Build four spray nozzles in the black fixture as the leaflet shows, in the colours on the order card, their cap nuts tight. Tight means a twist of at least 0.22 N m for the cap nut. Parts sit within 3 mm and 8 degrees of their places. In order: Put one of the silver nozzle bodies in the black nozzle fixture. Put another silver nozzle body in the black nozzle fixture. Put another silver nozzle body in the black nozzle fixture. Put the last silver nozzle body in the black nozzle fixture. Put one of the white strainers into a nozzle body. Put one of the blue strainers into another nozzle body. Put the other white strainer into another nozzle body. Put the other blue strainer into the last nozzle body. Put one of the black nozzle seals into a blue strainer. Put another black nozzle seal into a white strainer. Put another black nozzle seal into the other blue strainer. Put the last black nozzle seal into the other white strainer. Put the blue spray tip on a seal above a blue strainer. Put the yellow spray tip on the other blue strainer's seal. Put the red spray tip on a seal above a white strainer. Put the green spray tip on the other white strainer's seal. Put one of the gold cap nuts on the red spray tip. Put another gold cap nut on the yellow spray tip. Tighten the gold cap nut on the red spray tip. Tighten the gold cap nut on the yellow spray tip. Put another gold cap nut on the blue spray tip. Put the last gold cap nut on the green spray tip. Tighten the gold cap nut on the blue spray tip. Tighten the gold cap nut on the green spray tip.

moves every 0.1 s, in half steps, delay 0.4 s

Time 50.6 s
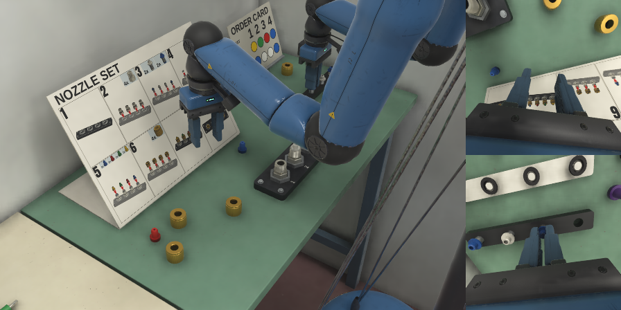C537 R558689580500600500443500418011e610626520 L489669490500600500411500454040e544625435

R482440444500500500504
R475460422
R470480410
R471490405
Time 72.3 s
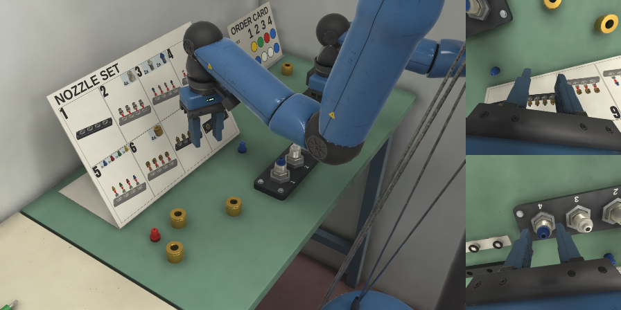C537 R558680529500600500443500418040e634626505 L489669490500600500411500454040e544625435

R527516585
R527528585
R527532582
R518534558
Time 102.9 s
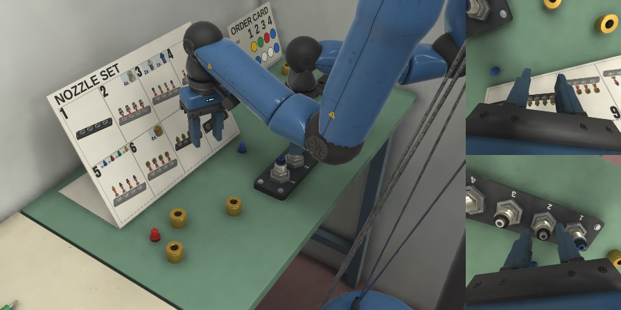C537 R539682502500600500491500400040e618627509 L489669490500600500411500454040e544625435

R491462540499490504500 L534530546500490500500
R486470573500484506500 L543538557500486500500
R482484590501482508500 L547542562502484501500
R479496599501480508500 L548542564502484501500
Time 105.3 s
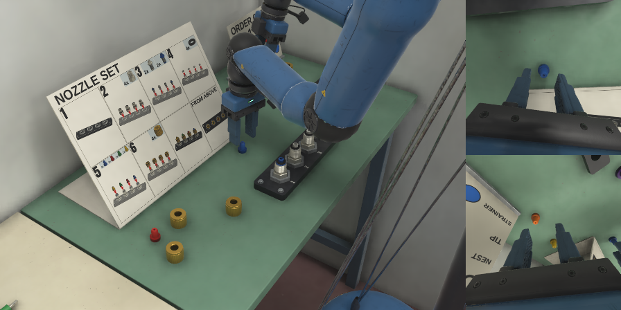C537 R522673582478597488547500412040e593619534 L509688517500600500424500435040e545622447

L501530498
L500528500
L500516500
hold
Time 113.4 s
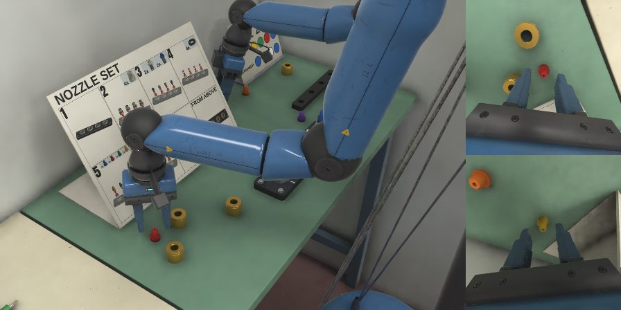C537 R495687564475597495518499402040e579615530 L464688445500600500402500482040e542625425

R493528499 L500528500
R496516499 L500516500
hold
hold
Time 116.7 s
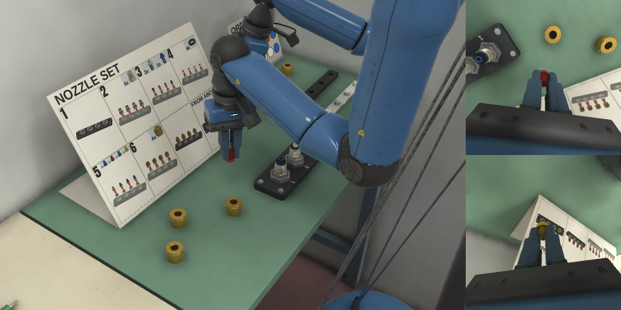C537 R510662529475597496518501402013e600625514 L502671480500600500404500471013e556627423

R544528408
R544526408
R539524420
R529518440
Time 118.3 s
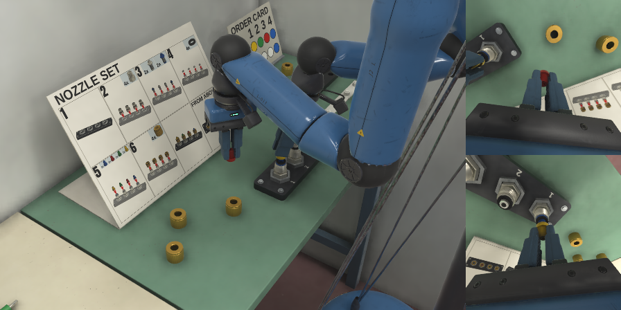C537 R528676488475597495518500402013e621627509 L502671480500600500404500471013e556627423

R500502500501500498527
hold
R500502500500500500500
hold
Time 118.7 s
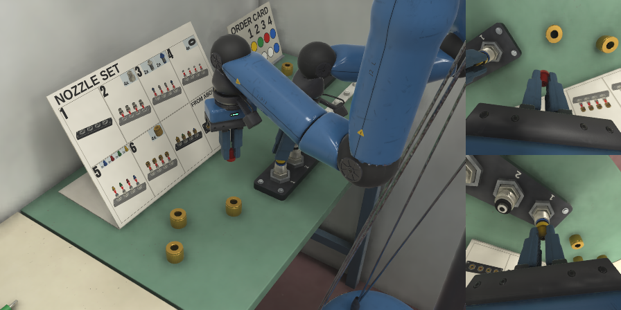C537 R529678488474596495518500402013e621627510 L502671480500600500404500471013e556627423

hold
hold
R501494498
R502474501
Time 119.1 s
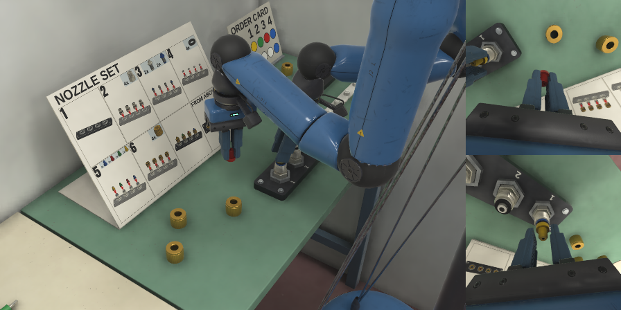C537 R528678488474597495518500402039e621627510 L502671480500600500404500471013e556627423

R505450504
R514430518501498498500
R526426537501496496500 L503500503
R544452560501494493500 L519500514
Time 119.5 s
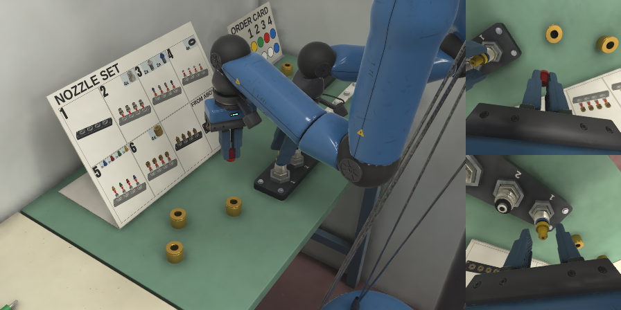C537 R529676489474597495518500402040e621627510 L502671480500600500404500471013e556627423

R559484578501494493500 L540502530500502500500
R566506585501492493500 L563504547500506500500
R566520585502492491500 L579506559500506500500
R565528587504492493500 L585506564501506498500
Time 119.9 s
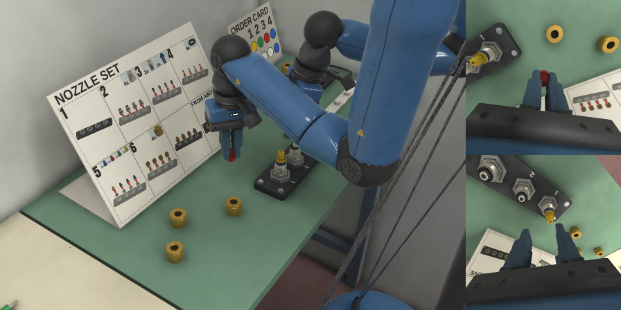C537 R534662496477597495521500402040e624627510 L503671481500600500404500471013e556627423

R565528587504492493500 L584506565501506498500
R565528587504492490500 L582506564501506498500
R565528587504492490500 L582506564501506498500
R565528587504494493500 L584506565501506498500
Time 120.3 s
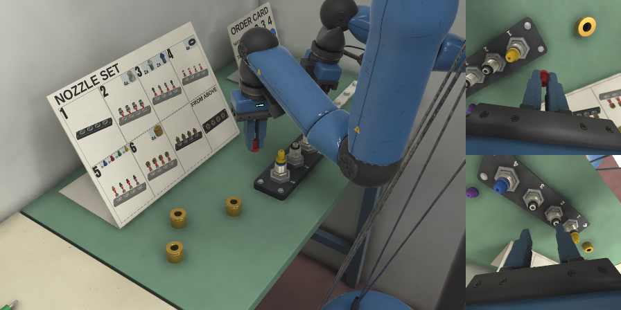C537 R549665515482598495526500404040e636625507 L519672493500600500403500475013e556627424

R565528587504494493500 L582506561501506498500
R568528586505492491500 L566504550501504498500
R567528588505492491500 L545502537501504498500
R565528587505492491500 L523500520
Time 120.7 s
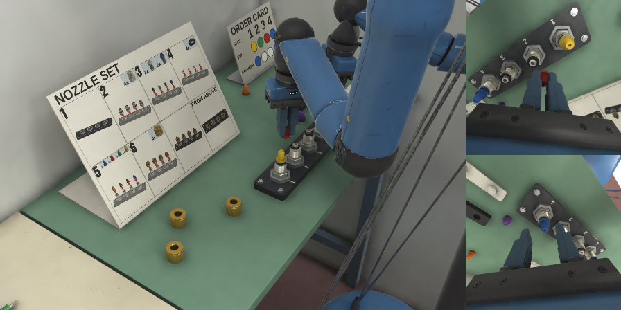C537 R563671534488599496532499405040e639624499 L538674507500600500402500480013e556626430

R564528585505492491500
R564528585505492491500
R561530583505492491500
R543536557
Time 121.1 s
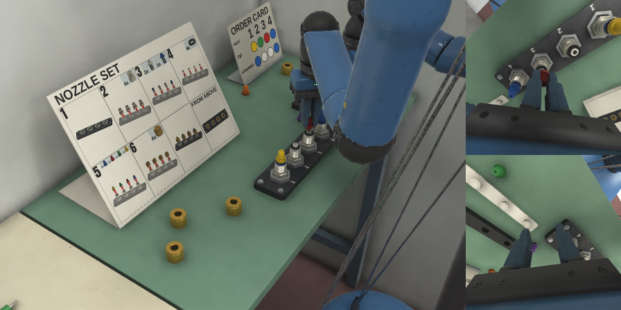C537 R577677553494600497537500407040e632625494 L548675516500600500402500482013e556625436

R522540530503498497500
R509526514
R503508503
hold
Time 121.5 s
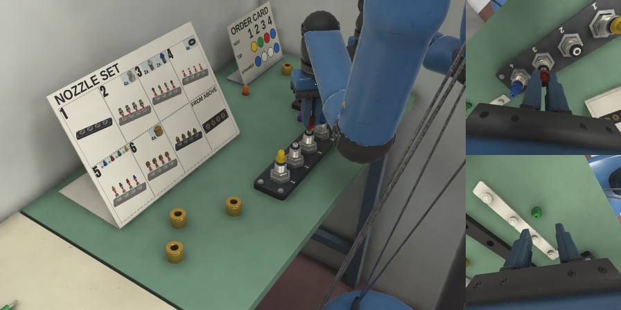C537 R589684569499600499542500409040e625626498 L548674516500600500402500482013e556625436

hold
hold
hold
R502514501 L501510498
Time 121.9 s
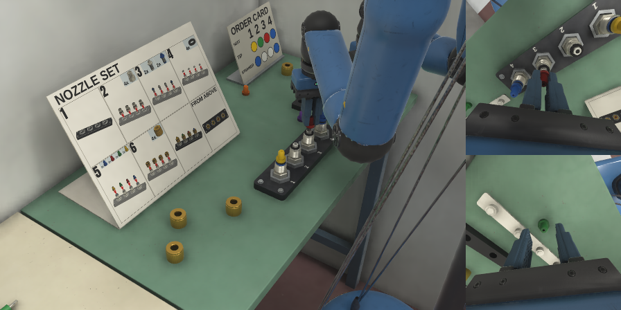C537 R590688571500600500542500409040e625626499 L548674515500600500402500482013e556625436

R500528500 L501518498
R498532499 L500520500
R498528499 L500518500
R500516500
hold
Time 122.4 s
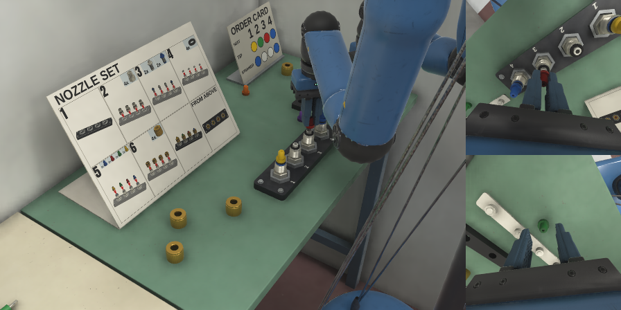C537 R590690571500600500542500409040e624626499 L548676515500600500402500482013e556626436

hold
R501500498500500500468 L498500499499500502540
L498500499499500502540
R500498500 L500500500500500500540
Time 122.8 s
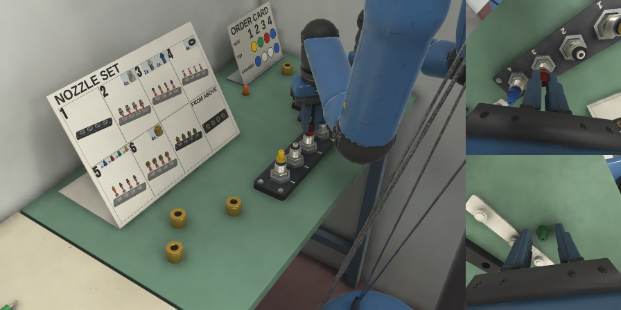C537 R590695571500600500542500409040e624626499 L548679515500600500402500482013e556626436

L500500500500500500540
L500500500500500500538
R500500500
hold
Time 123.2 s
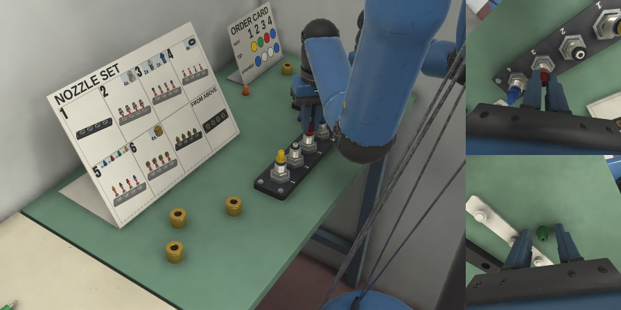C537 R590695571500600500542500409040e624626499 L548679515500600500402500482013e557626436

hold
R500496500 L500496500
R500478500 L500478500
R498454499500498500504 L497456497
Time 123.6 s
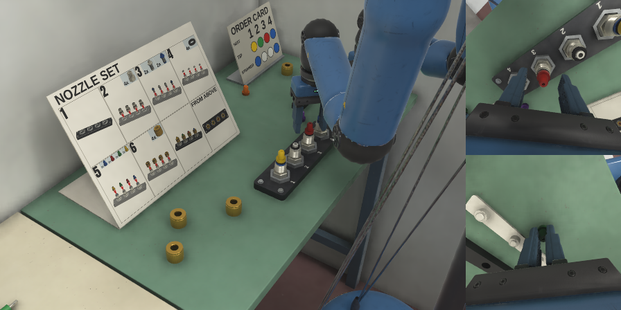C537 R590695571500600500542500409013e624626499 L548679515500600500402500482054e556626436

R495430493498496499500 L486436488
R489416485498494499500 L471428475
R478418470500488500500 L451448459
R466428454500480500500 L433478446
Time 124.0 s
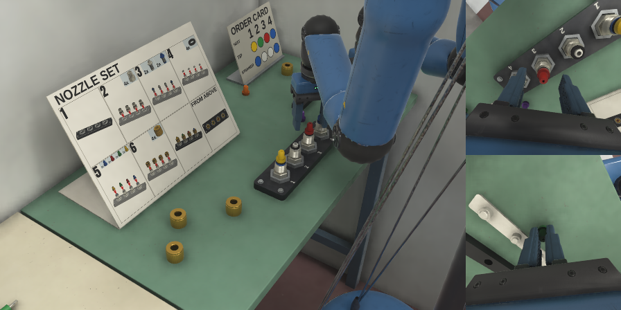C537 R590689571500600500543501410013e625626499 L548674515500600500402500482054e556625436

R453448438498474499500 L425506440
R447468427497468500500 L425524437
R443484423499466502500 L427530438
R440496420499466502500 L425530440
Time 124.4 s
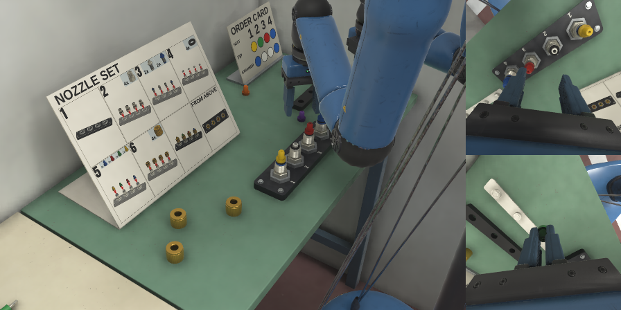C537 R585672565500600501551501414013e627626497 L538663507500600500402500482054e555626432

R441500419499464502500 L425530440
R441500419499464502500 L425530440
R438502419497464500500 L424532438
R438502419497464500500 L424532438
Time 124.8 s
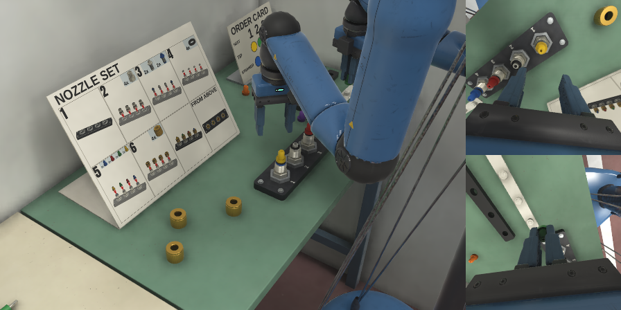C537 R573667548501600501571500429013e633625498 L521669493500600500402500482054e556627424

R440500420499466502500 L425532440
R440500420499466502500 L425530440
R441502419497464500500 L424530438
R439502417497464500500 L424532438
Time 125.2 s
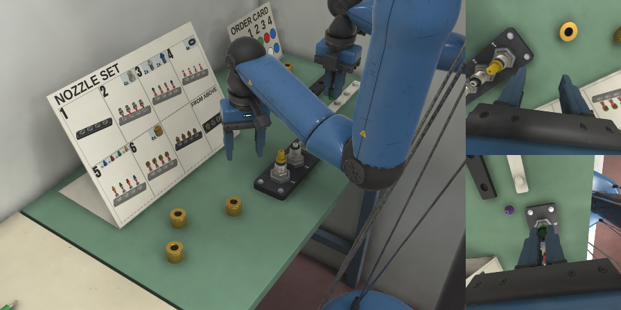C537 R560668530501600501587500451013e633626504 L505675480501600500402501482054e558627421

R440508420499466502500 L425530440
R446518428499468502500 L428528442
R464530453497480500500 L442522454
R483536477497490500500 L461516468
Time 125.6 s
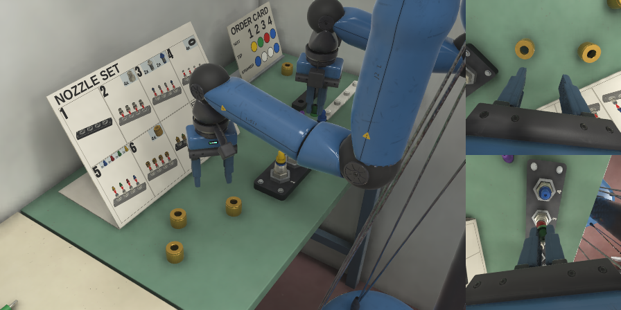C537 R547668513500600500597500476013e625627509 L488682467500600500402500482054e555627423

R497524492 L482508484
R501508498 L495502496
hold
hold
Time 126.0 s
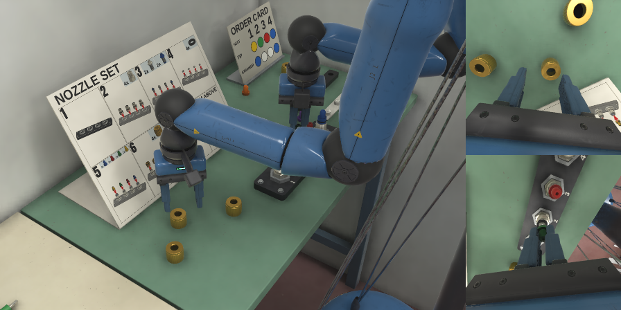C537 R539674502501600500600499492013e618627509 L476687456500600500402500482054e549626424

R499508502503500500500 L500510500
R499518502 L498522499
R498520499 L498526499
R500516500 L500526500
